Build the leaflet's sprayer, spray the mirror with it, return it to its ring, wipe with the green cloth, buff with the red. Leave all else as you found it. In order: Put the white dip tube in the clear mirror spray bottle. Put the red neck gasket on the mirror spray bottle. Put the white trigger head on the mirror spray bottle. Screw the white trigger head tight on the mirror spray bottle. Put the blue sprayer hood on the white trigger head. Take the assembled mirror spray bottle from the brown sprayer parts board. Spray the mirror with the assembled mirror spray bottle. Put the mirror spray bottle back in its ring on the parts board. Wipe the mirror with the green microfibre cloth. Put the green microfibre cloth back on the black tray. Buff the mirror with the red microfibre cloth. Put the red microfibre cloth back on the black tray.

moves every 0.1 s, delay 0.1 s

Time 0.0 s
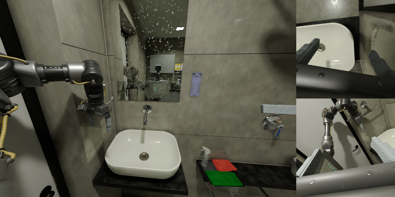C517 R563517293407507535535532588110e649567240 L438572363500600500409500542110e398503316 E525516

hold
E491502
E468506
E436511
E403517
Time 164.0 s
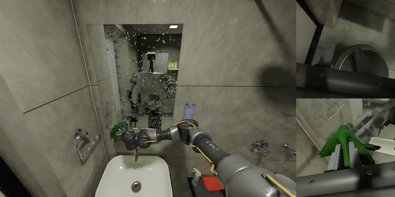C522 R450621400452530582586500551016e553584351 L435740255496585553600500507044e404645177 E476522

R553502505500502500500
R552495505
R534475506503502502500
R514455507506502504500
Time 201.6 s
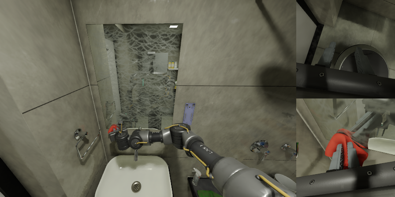C522 R439622401452530582586500551010e541588348 L435740255496585553600500507044e404645177 E476522

hold
hold
hold
R482500506
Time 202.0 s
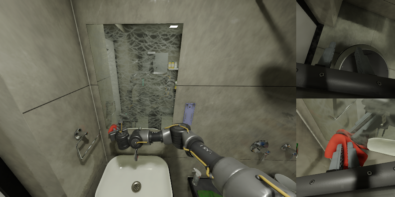C522 R439622401451530582586500551010e541588348 L434740255496585553600500507044e404645177 E476522

R465495507501501500500
R470475506504501502500
R489454506506501503500
R501443506507500504500
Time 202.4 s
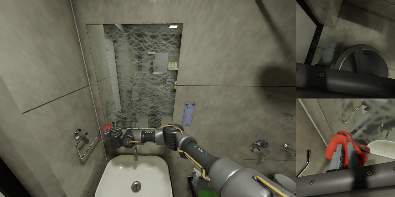C522 R429615402451527583586500551010e532584347 L435740255496585553600500507044e405645177 E476522

R506440507508501505500
R505440507508501505500
R502439507508501505500
R500440507508502504500
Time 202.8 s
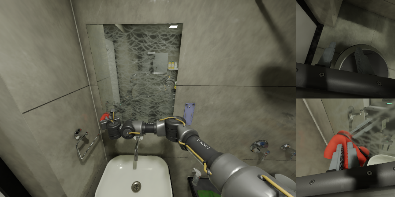C522 R428590402449515584585500552010e533574350 L434740255496585553600500507044e403645177 E476522

R501441507508502504500
R503439508508502505500
R505439508507501505500
R504439508507501505500
